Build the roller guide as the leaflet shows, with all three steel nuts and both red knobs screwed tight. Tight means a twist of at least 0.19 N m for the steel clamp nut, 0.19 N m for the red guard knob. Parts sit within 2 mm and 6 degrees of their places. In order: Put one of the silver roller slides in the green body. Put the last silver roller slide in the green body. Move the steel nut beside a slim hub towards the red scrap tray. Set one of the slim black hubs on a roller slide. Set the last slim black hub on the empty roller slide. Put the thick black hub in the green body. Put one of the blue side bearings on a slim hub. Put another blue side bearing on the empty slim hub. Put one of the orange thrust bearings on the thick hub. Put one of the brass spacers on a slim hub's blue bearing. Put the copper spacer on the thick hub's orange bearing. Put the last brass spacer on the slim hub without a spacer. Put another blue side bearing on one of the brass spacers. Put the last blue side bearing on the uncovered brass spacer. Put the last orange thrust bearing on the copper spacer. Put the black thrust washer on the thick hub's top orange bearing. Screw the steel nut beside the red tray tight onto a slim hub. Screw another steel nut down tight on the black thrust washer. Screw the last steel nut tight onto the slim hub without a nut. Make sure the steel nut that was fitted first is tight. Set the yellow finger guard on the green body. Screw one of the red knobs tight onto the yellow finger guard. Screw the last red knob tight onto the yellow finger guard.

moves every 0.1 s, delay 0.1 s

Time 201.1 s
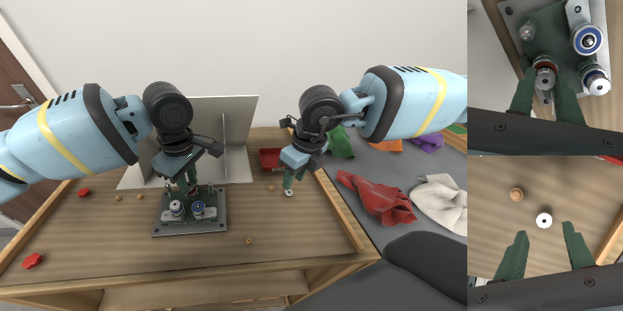C542 R541590322500600500582500557041e614523300 L472586316499600500438500422023e411540269

L501500499499532500500
hold
hold
L501500499500500500500
hold
L501500499500500500515
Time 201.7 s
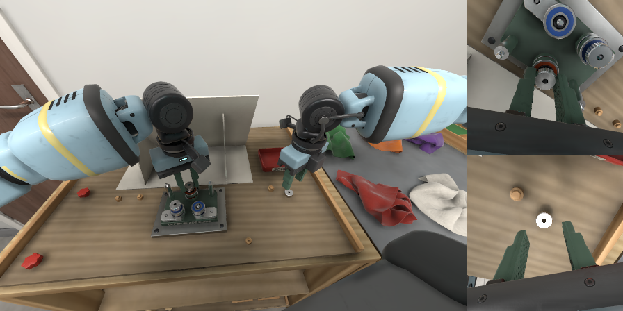C542 R541590322500600500582500557041e614523300 L472586316499600500413500451023e411541269

L501500499500500500511
hold
hold
L500500500500495500500
L500500500500476499500e500496500
